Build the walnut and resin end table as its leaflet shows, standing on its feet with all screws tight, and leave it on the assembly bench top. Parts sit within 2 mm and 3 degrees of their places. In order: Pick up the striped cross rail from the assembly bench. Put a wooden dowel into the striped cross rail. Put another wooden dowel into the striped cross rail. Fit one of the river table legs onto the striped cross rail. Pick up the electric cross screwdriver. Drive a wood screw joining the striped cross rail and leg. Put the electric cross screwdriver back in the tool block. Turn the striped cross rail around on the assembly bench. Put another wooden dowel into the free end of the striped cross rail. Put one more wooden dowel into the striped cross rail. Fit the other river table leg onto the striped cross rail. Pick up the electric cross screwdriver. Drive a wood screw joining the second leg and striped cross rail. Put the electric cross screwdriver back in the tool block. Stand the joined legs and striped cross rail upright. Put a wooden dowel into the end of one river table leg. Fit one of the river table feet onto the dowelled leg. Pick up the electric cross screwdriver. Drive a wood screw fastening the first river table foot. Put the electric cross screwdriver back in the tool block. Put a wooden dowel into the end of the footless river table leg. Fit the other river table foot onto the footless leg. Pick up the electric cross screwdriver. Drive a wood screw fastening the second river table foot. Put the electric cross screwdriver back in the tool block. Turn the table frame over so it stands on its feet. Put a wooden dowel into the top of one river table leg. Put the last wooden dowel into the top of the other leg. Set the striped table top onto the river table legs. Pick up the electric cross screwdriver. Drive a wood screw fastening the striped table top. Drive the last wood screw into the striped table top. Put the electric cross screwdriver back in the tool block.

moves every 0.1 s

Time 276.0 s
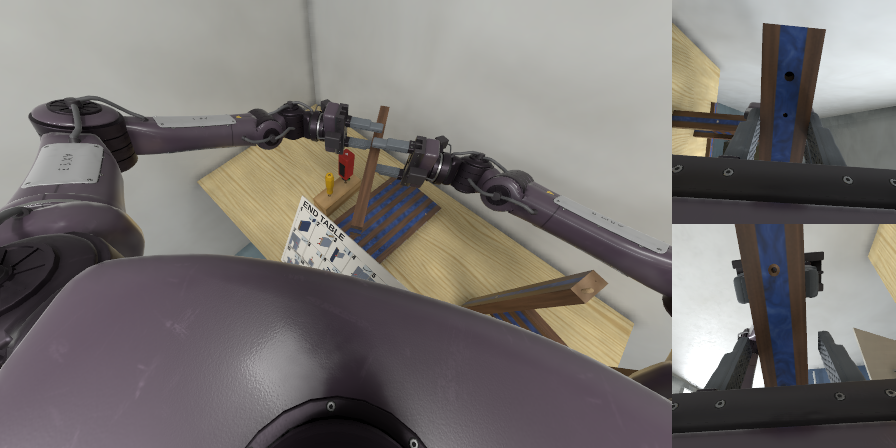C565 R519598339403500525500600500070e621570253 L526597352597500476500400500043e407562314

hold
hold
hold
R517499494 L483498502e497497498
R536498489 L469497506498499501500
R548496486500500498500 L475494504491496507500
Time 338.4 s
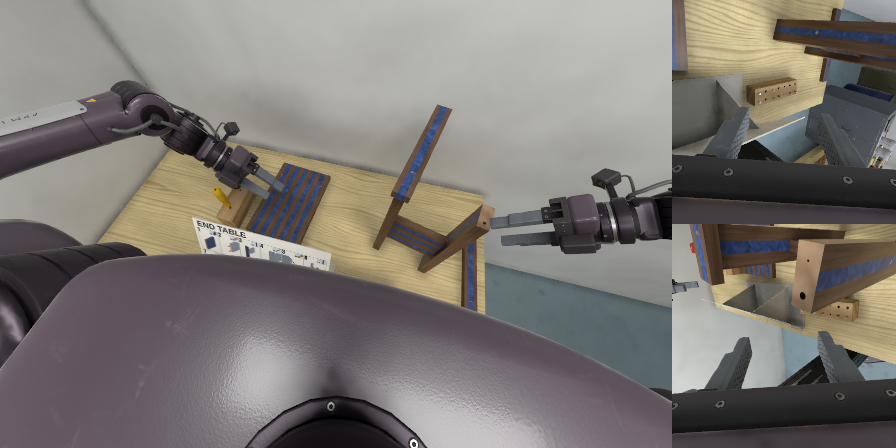C565 R580602294432571518568571482065e628550205 L461621330569570482568429483068e377546279

R500478500e501476502 L499479499e501476503
R500479499e501476502 L499479499e501476503
R500483499e501476502 L500483498e502476504
R500490499e501484502 L500490499e502483504
hold
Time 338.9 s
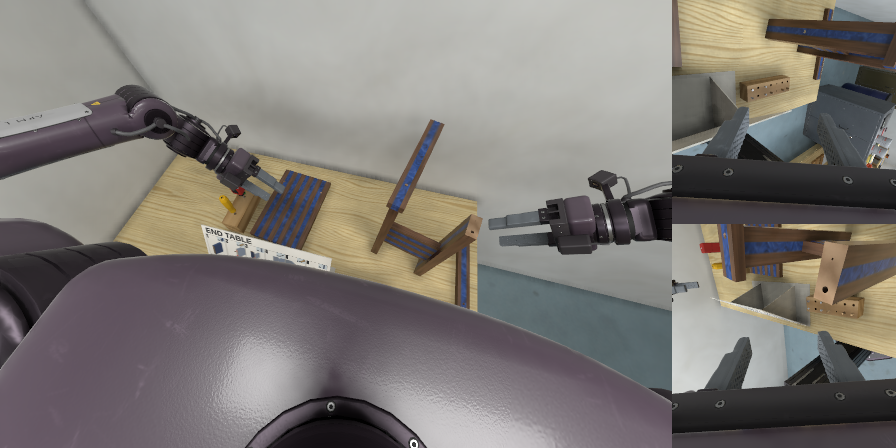C565 R580604294432571518568571482065e628550206 L461624330569570482568429483068e377546280

hold
R499499499
R499499498
hold
B500499496
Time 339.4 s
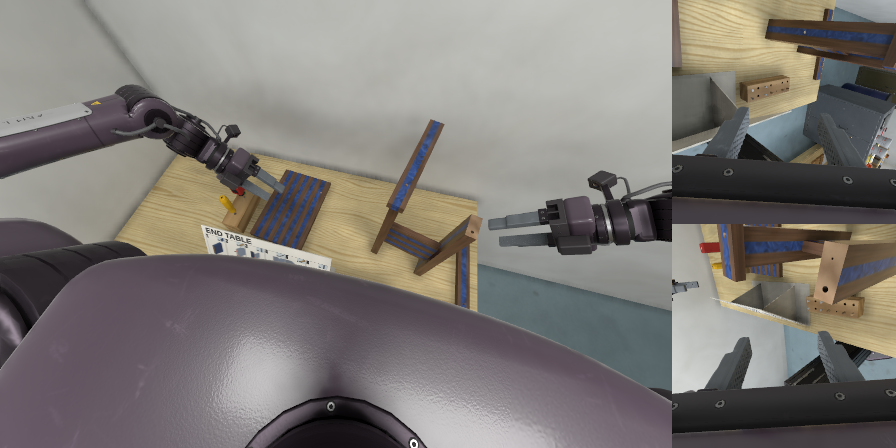C565 R580604294432571518568571482065e628550205 L461623330569570482568429483068e377546280

B501496483
B502491467
B503487452
B504484441
B504482435
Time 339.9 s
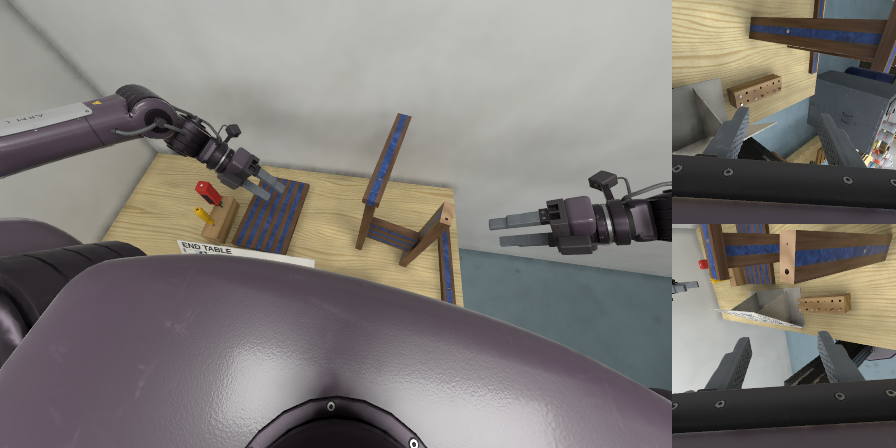C565 R581604294432571518569571482065e629550205 L461623330569570482568429483068e378546280

B504482436
B503484441
B503487450
B502491465
B501496482
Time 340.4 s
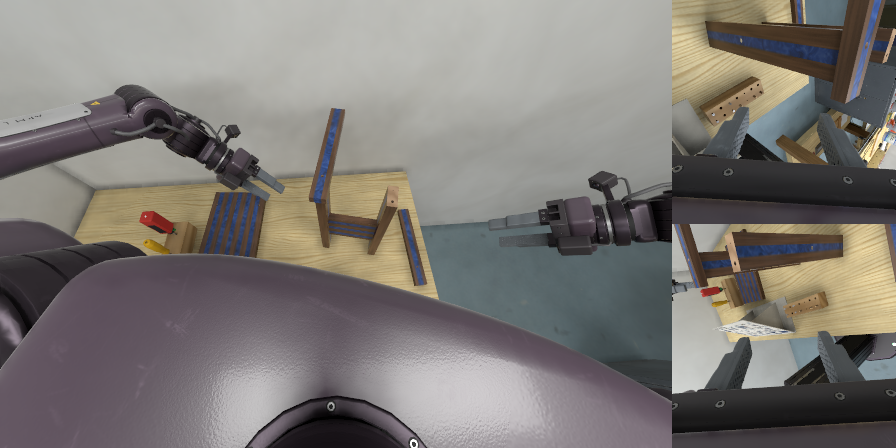C565 R580604294431570518568571482065e627551205 L460623330568571482569429483068e376546280

L496500500
hold
hold
hold
hold
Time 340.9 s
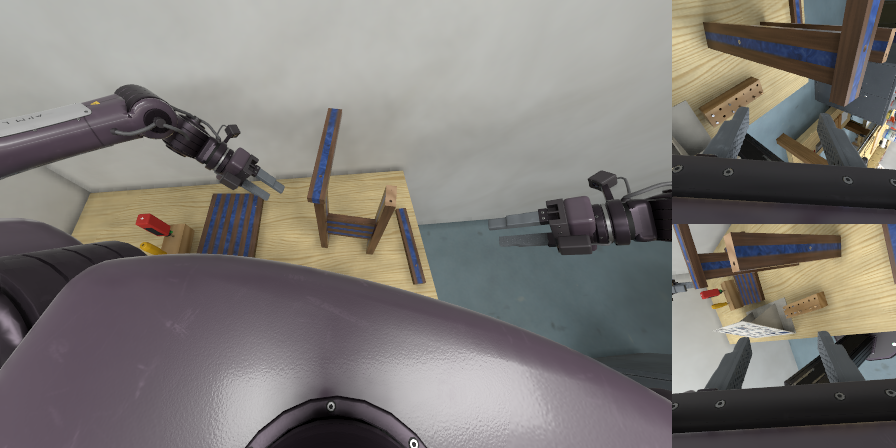C565 R580604294432571518569571482065e629550205 L461623330569570482568429483068e377546280

L499500498500500501500
L483504499500499504500
L464509501500497506500
L450512502500497509500
L442514501500497511500
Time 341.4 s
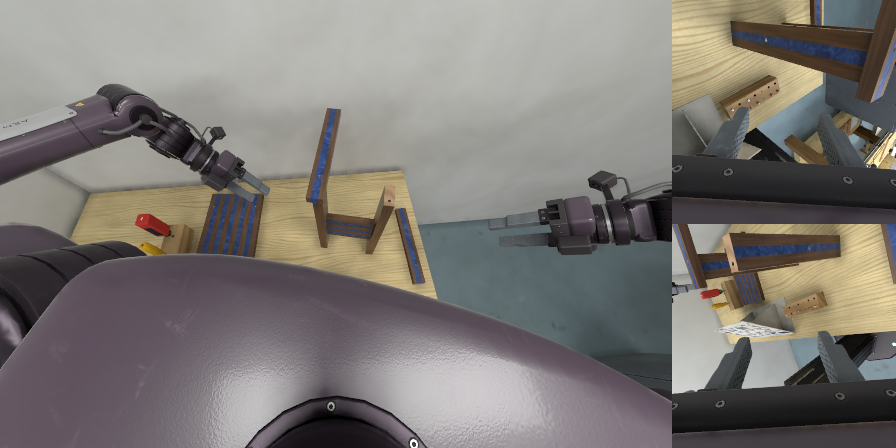C565 R580604294432571518568571482065e628550205 L447627331563576484575435485068e375549275

L440515500500496512500
L441515500500496512500e497501491
L442515500500496512500e498497494
L441515500500496512500e498496495
L440515500500496512500
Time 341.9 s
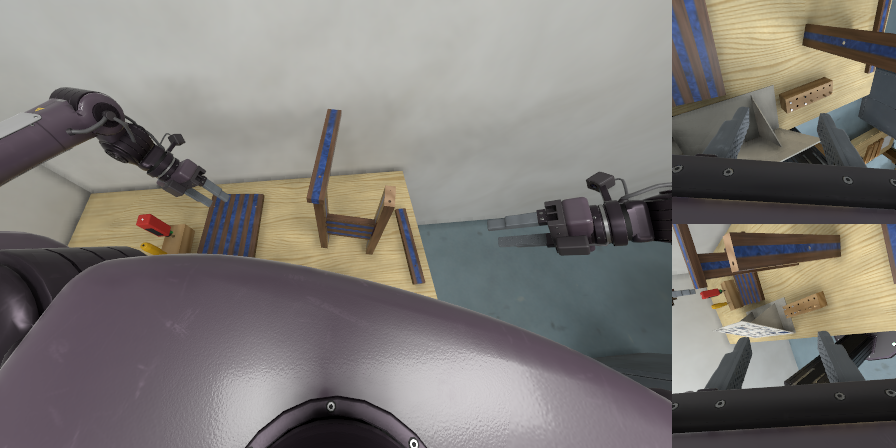C565 R580605294432571518568571482065e628550205 L415636332546588489588453491068e374551269

L440515501501496512500
L440514501501496512500
L440514499501496512500
L440514500502495512500
L440515500502495512500
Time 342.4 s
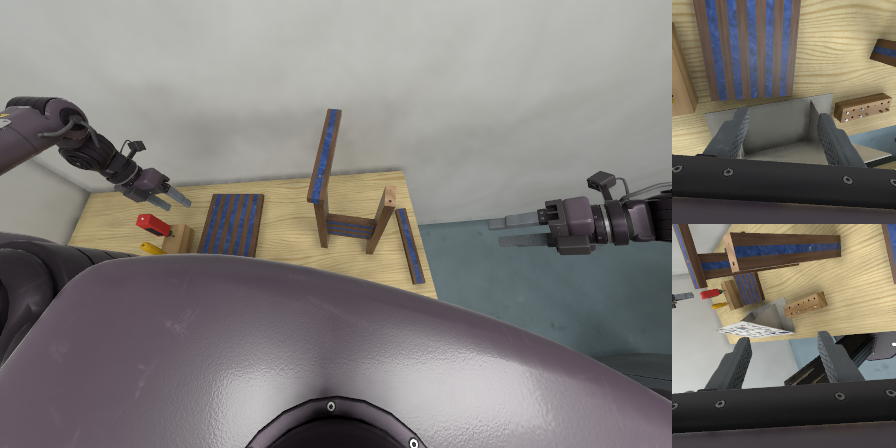C565 R580604294432571518568571482065e629550205 L382644332527596493596472499068e374550268

L441514500502495512500
L442513501502495512500
L442514502502496511500
L443515502502496511500
L449517502502496510500
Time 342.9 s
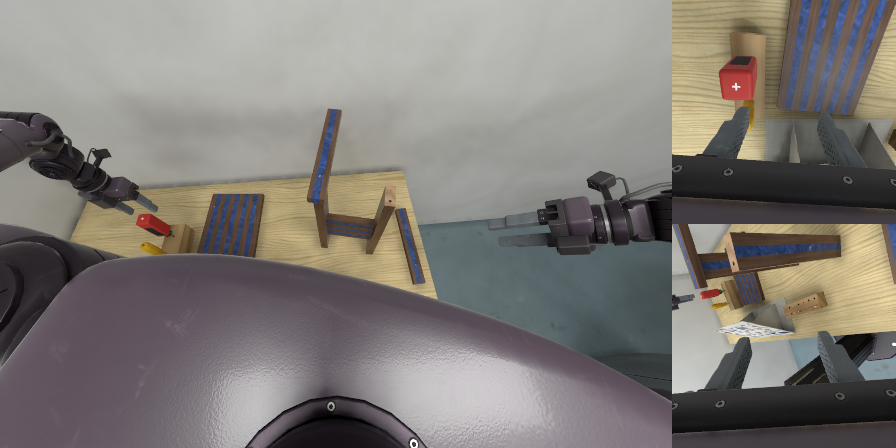C565 R580604294432571518568571482065e629550205 L350652333508600498599492507068e376550275

L460520501502497508500
L478520500502498506500
L493517500
L500511500
L501506499
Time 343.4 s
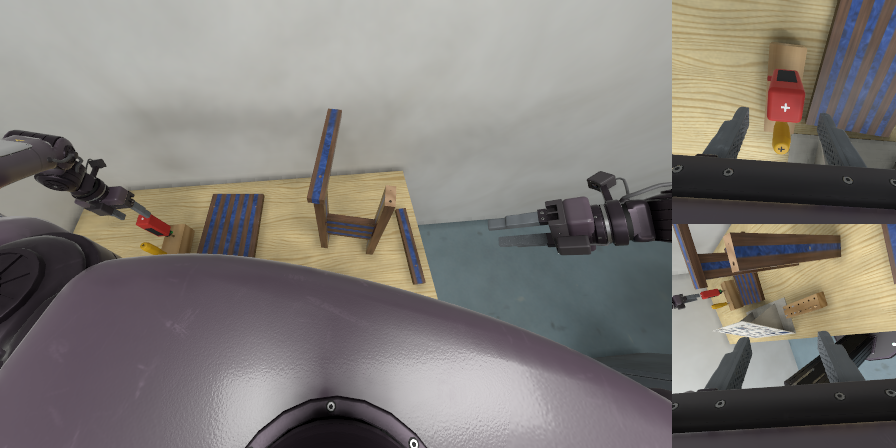C565 R580604294432571518569571482065e629550205 L339662334500600500599500510068e378552282

L501503499
hold
L500500499
hold
L501499499
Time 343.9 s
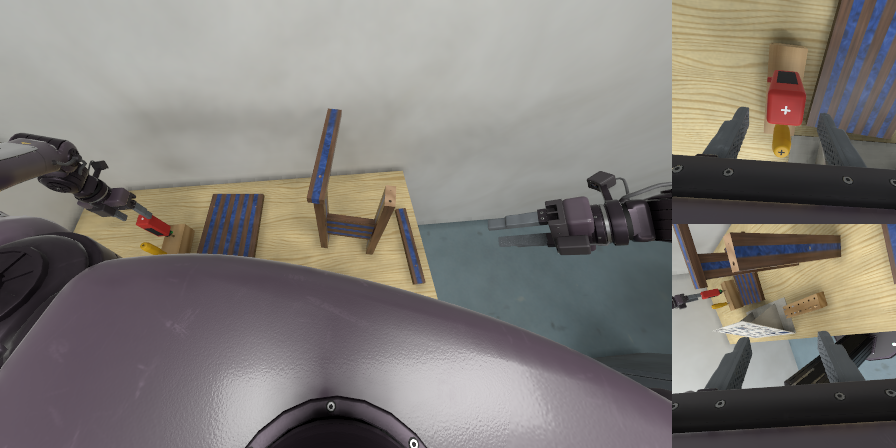C565 R580604294432571518569571482065e629550205 L339663334500600500600500510068e379552283

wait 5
L501498499
hold
hold
hold
L502508499500500499500
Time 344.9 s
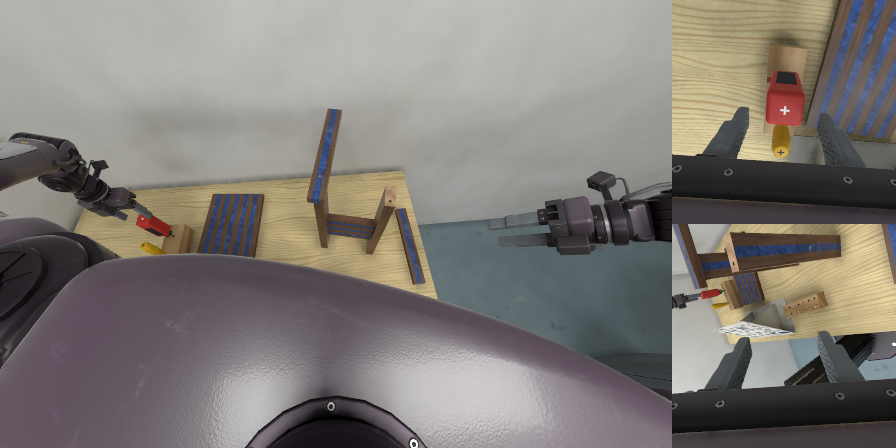C565 R580604294432571518569571482065e629550205 L339663334500600500600500510068e379552283

L502517500
L501523500
L500526501
L501528500
L501527499
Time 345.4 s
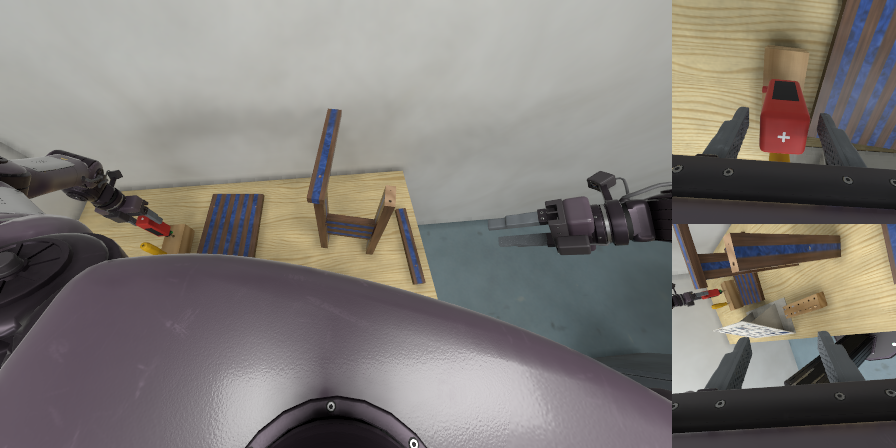C565 R580604294432571518569571482065e629550205 L339676334501600500600499510068e383560290

L501523499
L501520499
L501516499
L501511498
L500505499
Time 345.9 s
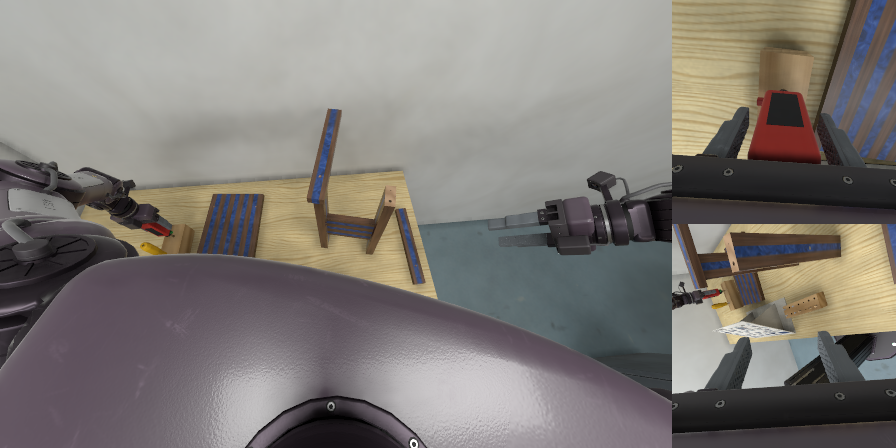C565 R580604294432571518569571482065e629550205 L339687334501600500599499510068e388570293

hold
L501499499
L501499499500500500460
L501499499500500500460
L500499498500500500460
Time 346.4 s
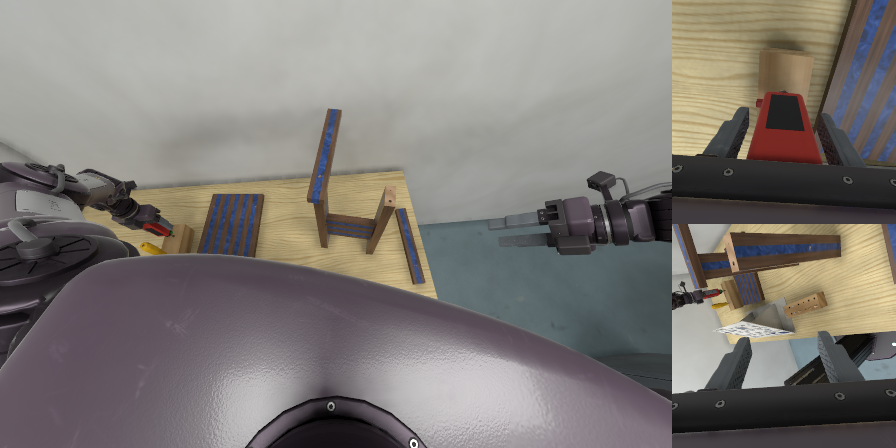C565 R580604294432571518568571482065e629550205 L339688334501600500600499510061e389571293

L500498499
L501498499501500500460
L501499499501500500460
L501499499500501500490
L501499499500501500490
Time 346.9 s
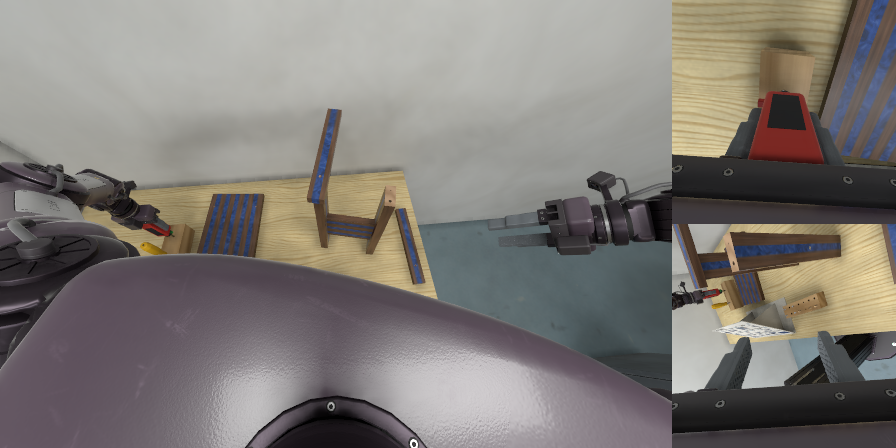C565 R580604294432571518569571482065e629550205 L339687334501600500600499509042e388571293

L501499499500500500490
hold
hold
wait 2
L500479499
L500458499
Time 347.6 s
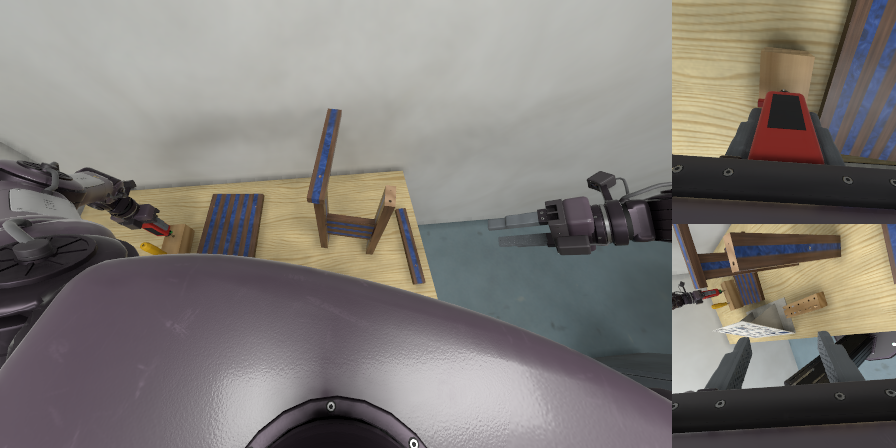C565 R580604294432571518569571482065e629550205 L339685334500600499600500509042e387567292

L500444498501499500500e477460478
L504439498
L515439502501500496500
L529446507500501492500
L545460512500501488500
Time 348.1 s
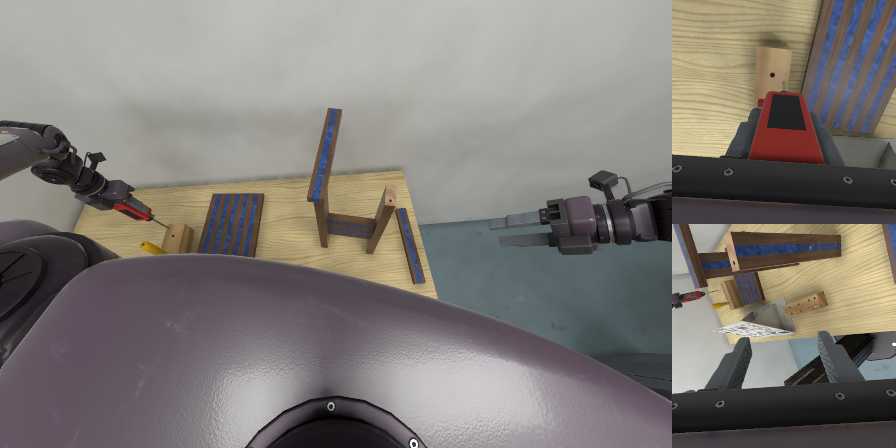C565 R580604294432571518569571482065e629550206 L345654336505600501599495509042e377550279

L558473515501500485500
L564480514501500484500
L565483509501500485500
L565486503501500490500
L565490500501500494500
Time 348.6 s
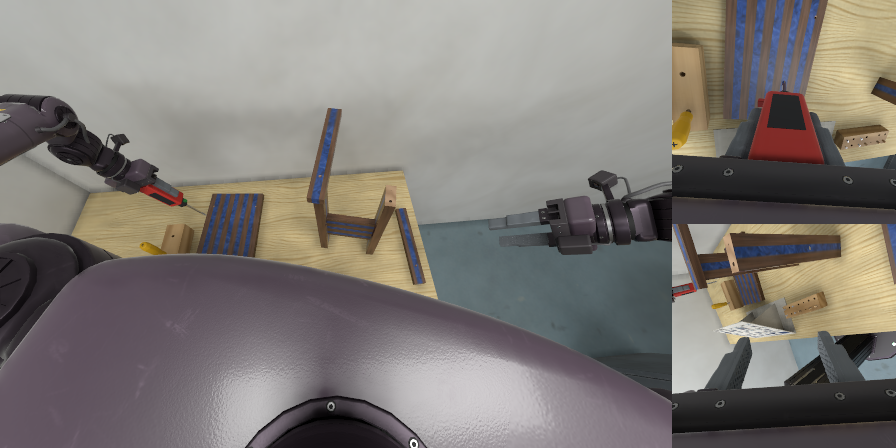C565 R580604294432571518569571482065e629550205 L378644342529596502595471509042e375549273

L564492497
L563494495
L562495493
L562497490
L562499486
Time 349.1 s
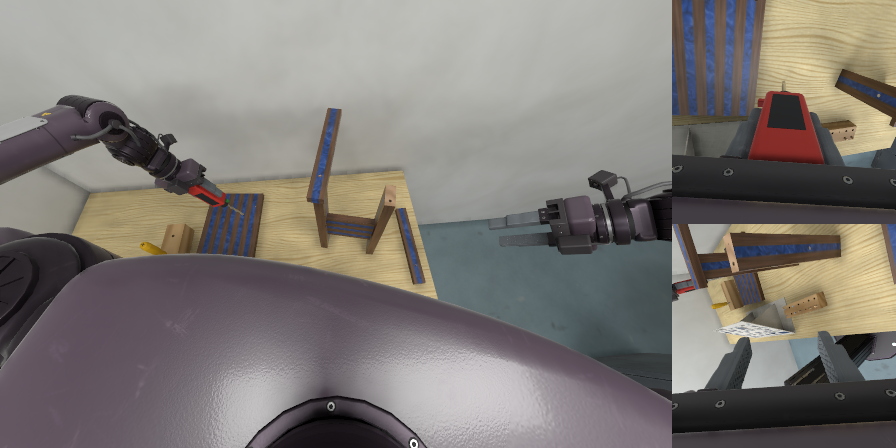C565 R580604294432571518568571482065e629550205 L412642340531595503595469509042e374548270

L561500482
L559501477500500501500
L556503473500500503500
L552504468499500505500
L548505464499500507500e511502530
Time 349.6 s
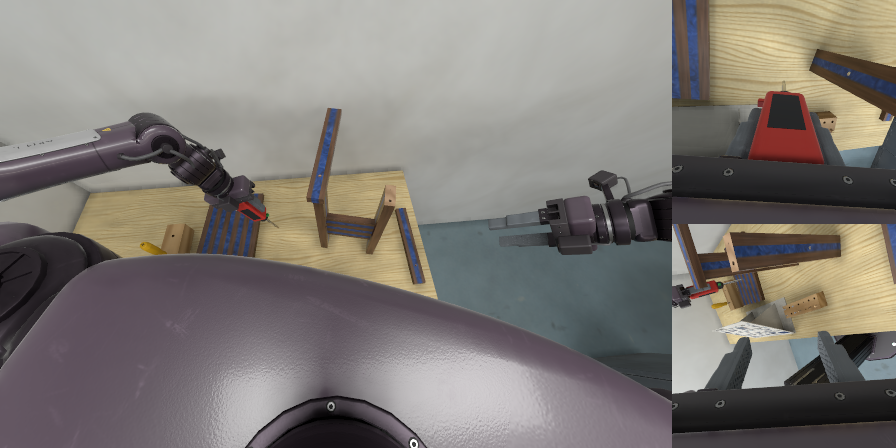C565 R580604294432571518568571482065e628550205 L444644327527596502596473509042e376549277

L544506461499500508500e516503537
L542507458500500508500e523504543
L540509455499500509500
L540509453499500508500
L539510454499500508500
